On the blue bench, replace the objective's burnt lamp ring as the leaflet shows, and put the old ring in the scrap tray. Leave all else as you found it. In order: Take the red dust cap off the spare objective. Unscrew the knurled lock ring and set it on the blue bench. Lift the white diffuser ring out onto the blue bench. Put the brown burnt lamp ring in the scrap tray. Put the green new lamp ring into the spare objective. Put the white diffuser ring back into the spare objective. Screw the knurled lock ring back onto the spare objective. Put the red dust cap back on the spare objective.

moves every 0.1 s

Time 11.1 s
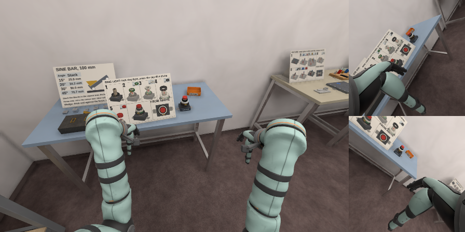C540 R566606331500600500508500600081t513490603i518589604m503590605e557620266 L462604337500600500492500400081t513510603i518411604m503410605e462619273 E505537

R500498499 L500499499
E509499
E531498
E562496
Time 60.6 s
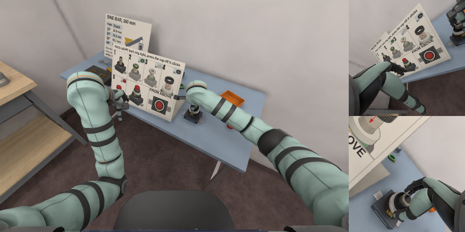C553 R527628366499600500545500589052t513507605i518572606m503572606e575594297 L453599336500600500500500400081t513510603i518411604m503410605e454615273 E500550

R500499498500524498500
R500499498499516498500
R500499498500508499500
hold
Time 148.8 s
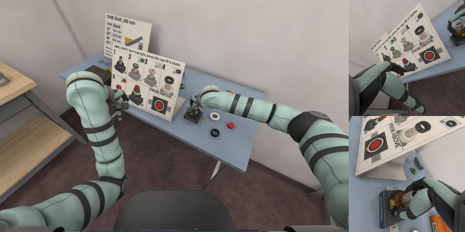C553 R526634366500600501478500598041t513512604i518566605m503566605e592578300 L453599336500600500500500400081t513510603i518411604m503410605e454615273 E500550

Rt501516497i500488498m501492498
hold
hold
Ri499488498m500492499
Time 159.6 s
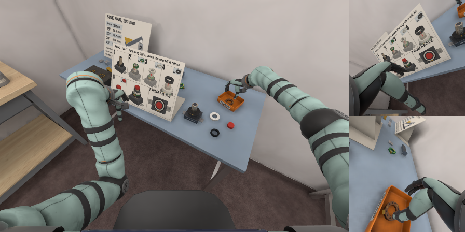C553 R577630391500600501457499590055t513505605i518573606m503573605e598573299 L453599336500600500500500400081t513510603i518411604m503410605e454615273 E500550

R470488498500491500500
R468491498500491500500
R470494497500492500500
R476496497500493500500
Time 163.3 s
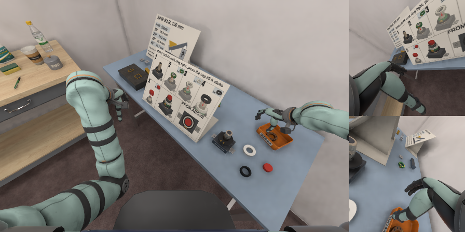C553 R601627337500600501471499596055t513505605i518573606m503573605e634554252 L453599336500600500500500400081t513510603i518411604m503410605e454615273 E500550

R511498475500503500500 B511499518
R510499476499503500500 B511499517
R509499478499503500500 B510499515
R508498481500503500500 B509499513
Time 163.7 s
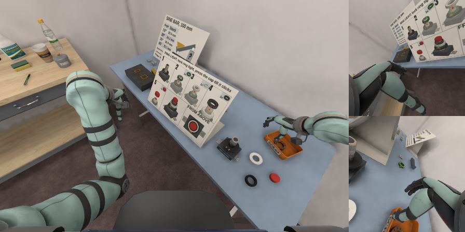C553 R605627328500600501475500597055t513505605i518573606m503573605e636546247 L453599336500600500500500400081t513510603i518411604m503410605e454615273 E500550

R506498483500503500500 B508499512
R504498485 B506499510
R503498488500501500500 B505500508
R502498490500501500500 B504500506
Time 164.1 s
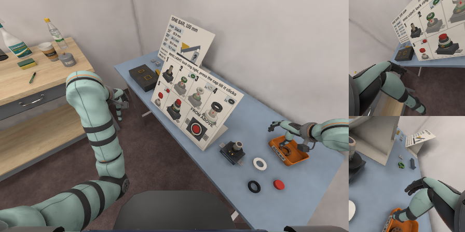C553 R608627322500600501478499598055t513505605i518573606m503573605e635540243 L452599336500600500500500400081t513510603i518411604m503410605e454615273 E500550

R501498494 B502500503
R500498497
hold
hold
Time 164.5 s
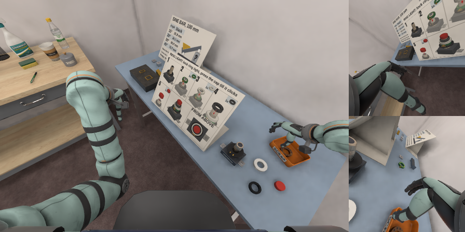C553 R609627321500600501479499598055t513505605i518573606m503573605e635539243 L453599336500600500500500400081t513510603i518411604m503410605e454615273 E500550

hold
hold
R497498503500498500500t499498500i500503500m500502500
R495498507500496500500t499497500m500503500
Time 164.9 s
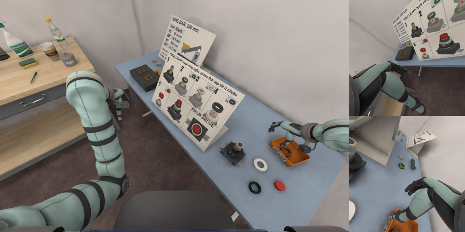C553 R608627322500600501477500597056t513505605i518573606m503574605e635540243 L453599337500600500500500400081t513510603i518411604m503410605e454615273 E500550

R492498512500494500500
R489498519500491500500
R487498525500488500500
R486498529501486500500
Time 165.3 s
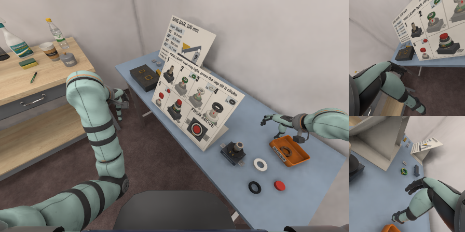C553 R603627332500600500462500592061t512502605i518576606m503576605e635547249 L453599337500600500500500400081t513510603i518411604m503410605e454615273 E500550

R485498531501486500500
R484498531500486499500
R483498530500486499500
R482498529501486500500
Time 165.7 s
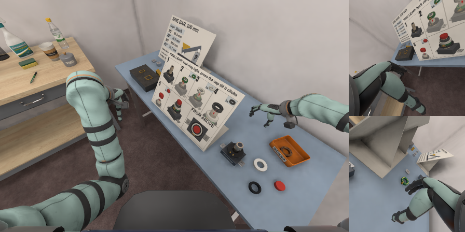C553 R596627346500600500443500582061t512502605i518576606m503576605e632558260 L452599336500600500500500400081t513510603i518411604m503410605e454615273 E500550

R482498529501486500500
R481498529501486500500
R480498528501486500500
R479499527500486499500
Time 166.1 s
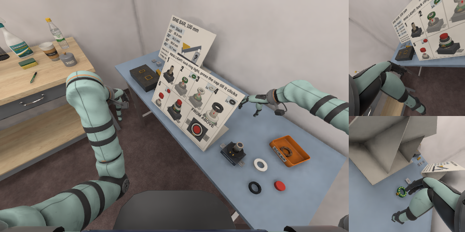C553 R589627357499600500428499569061t512502605i518576606m503576605e624568274 L453599336500600500500500400081t513510603i518411604m503410605e454615273 E500550

R478501526500486499500
R479504526501486499500
R479509524501486500500
R480513521501487500500
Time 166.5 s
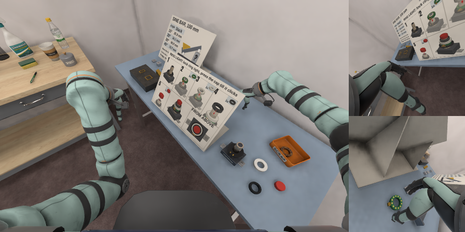C553 R580630369499600500414499551061t512502605i518576606m503576605e611574288 L453599336500600500500500400081t513510603i518411604m503410605e454615273 E500550

R485517515501492499500
R491519508500497499500
R496515503
R498509500
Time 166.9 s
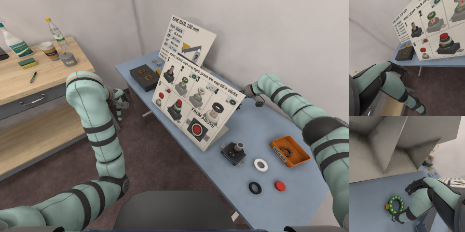C553 R576638374499600500410499544061t512502605i518576606m503576605e600577295 L453599336500600500500500400081t513510603i518411604m503410605e454615272 E500550

R499504499
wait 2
Rt500502500i500498500m500498500
Rt500504500m500499500
R499499499t500502500i500499500m500498500
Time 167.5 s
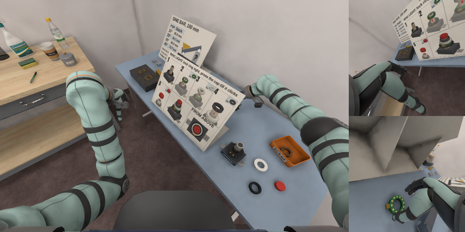C553 R576640374500600500410500544057t513505605i518574606m503575605e599578296 L453599336500600500500500400081t513510603i518411604m503410605e454615273 E500550

R499501499t500504500i500498500m500498500
R500502499t500499500i500500499m500499500
R500502499t500499500i500500499
R499502499i500501500
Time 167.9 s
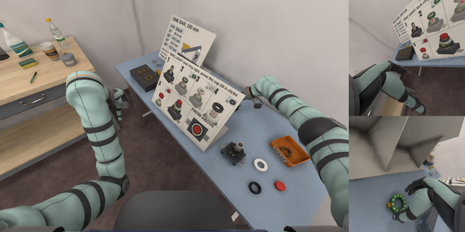C553 R576641374500600500410500544056t512505605i518574605m503574605e598579296 L453599336500600500500500400081t513510603i518411604m503410605e454615273 E500550

R499503499
R499503499
R499503499
R499503499
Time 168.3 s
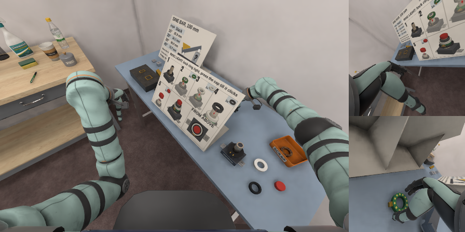C553 R576644374500600500410500544057t512504605i518574605m503574605e597580297 L453599336500600500500500400081t513510603i518411604m503410605e454615273 E500550

R499503499
R499502499
R499501499
R499501499
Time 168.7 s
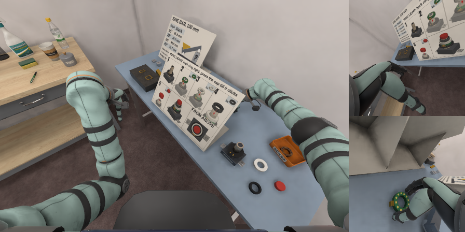C553 R576645375500600500410500544057t512504605i518574605m503574605e595580298 L453599336500600500500500400081t513510603i518411604m503410605e454615273 E500550

hold
R499500498
R499499498
hold
hold
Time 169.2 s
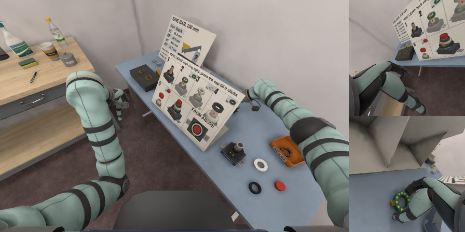C553 R576646375500600500410500544057t512504605i518574605m503574605e594580298 L453599336500600500500500400081t513510603i518411604m503410605e454615273 E500550

Rt500502500i500497500m500497500
Rt500504500i500495500m500495500
hold
Rt500504500i500495500m500495500
Rt500504500i500495500m500495500
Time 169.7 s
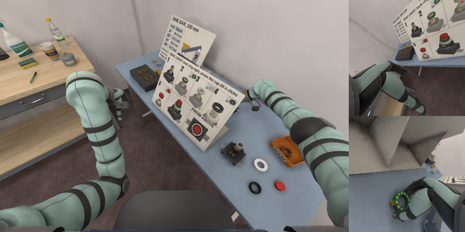C553 R576646375500600500410500544049t513508605i518569605m503569606e594580298 L453599336500600500500500400081t513510603i518411604m503410605e454615273 E500550

Rt500504500i500495500m500495500
Rt500504500i500495500m500495500
Rt500499500i501500500m500497500
Rt500507499i500496499m500498499
Rt501515498i500492499m500496499
Rt501521497i499488498m500495498
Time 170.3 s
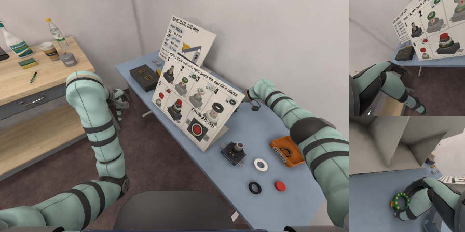C553 R576646375500600500410500544042t513510604i518565605m503565605e594580298 L453599336500600500500500400081t513510603i518411604m503410605e454615273 E500550

Rm500494498
Rt502520496i499486497m501492498
hold
hold
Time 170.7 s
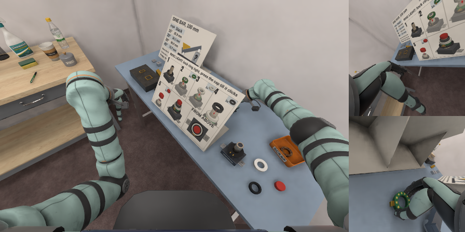C553 R576646375500600500410500544040t513512604i518565605m503564605e594580298 L453599336500600500500500400081t513510603i518411604m503410605e454615273 E500550

R499494498
R499490498
R500484497
R502477494
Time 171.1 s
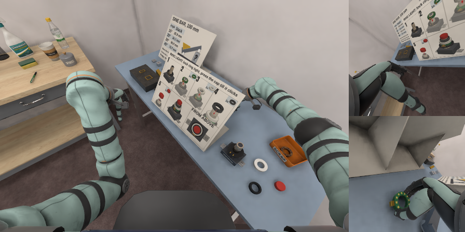C553 R576642374500600500410500544040t513511604i518565605m503564605e597579296 L453599336500600500500500400081t513510603i518411604m503410605e454615273 E500550

R504473488500503500500e528489486
R506472483500507500500e534486480
R509474480500510501500
R510476479500513501500
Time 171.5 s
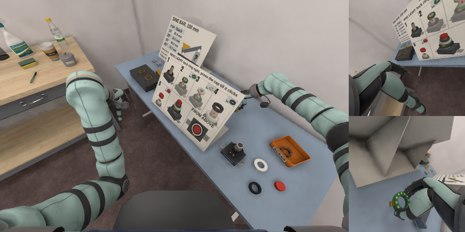C553 R579633369501600501414500551040t513511604i518565605m504564605e612574287 L453599336500600500500500400081t513510603i518411604m503410605e454615273 E500550

R511480478500514501500
R512483476500514500500
R513486475500515500500
R512488474500515501500
